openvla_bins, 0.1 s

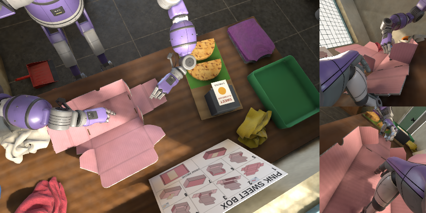R -269 52 828, -9 28 96, 94 -29 17, 72, tips 15 -13 122, 16 106 124, 6 44 74, -10 40 66. L -33 -57 869, -57 52 64, 37 -53 76, 29, tips 16 -17 107, 16 -77 108, 7 -44 74, -10 -40 67. Base. Camera 843, 8 -27 -96

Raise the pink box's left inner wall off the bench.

128 128 128 128 128 128 153 128 128 128 128 128 128 128 128 128 128 128 128 128 128 128 128 128 128 79 128 128 128 128 128 128 128 128 128 128 128 128 128 128 128
